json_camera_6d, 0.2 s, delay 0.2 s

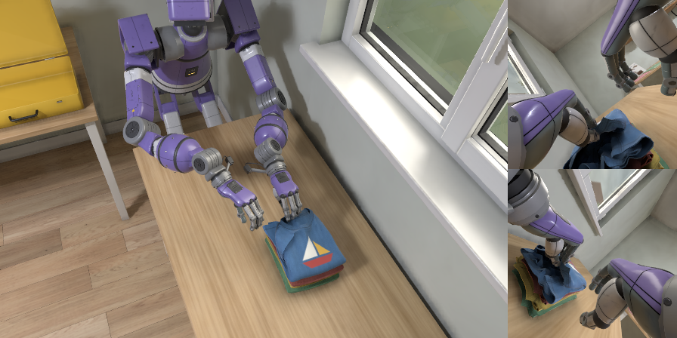R -9 155 1256, 23 90 38, 72 10 -69, 45, tips 15 17 125, 21 76 125, 4 77 125, -13 77 122. L 107 146 1289, 24 95 20, -28 -13 95, 0, tips 14 -39 125, 20 -51 126, 4 -47 125, -12 -47 122. Base. Camera 2013, 3 -63 -77
{"right": {"position": [-0.009, 0.155, 1.256], "rotation": [0.654, -0.429, 0.623, 0.721, 0.103, -0.685], "gripper": 0.045, "thumb": [0.015, 0.017, 0.125], "index": [0.021, 0.076, 0.125], "middle": [0.004, 0.077, 0.125], "ring": [-0.013, 0.077, 0.122]}, "left": {"position": [0.107, 0.146, 1.289], "rotation": [-0.929, 0.286, -0.234, -0.281, -0.133, 0.951], "gripper": 0.000, "thumb": [0.014, -0.039, 0.125], "index": [0.020, -0.051, 0.126], "middle": [0.004, -0.047, 0.125], "ring": [-0.012, -0.047, 0.122]}, "base": [0.000, 0.000, 0.000]}

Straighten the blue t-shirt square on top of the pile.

{"right": {"position": [-0.009, 0.155, 1.256], "rotation": [0.654, -0.429, 0.623, 0.721, 0.103, -0.685], "gripper": 0.044, "thumb": [0.015, 0.017, 0.125], "index": [0.021, 0.076, 0.125], "middle": [0.004, 0.077, 0.125], "ring": [-0.013, 0.077, 0.121]}, "left": {"position": [0.097, 0.141, 1.303], "rotation": [-0.929, 0.287, -0.234, -0.280, -0.131, 0.951], "gripper": 0.000, "thumb": [0.017, -0.060, 0.116], "index": [0.020, -0.038, 0.121], "middle": [0.005, -0.041, 0.122], "ring": [-0.012, -0.047, 0.122]}, "base": [0.000, 0.000, 0.000]}
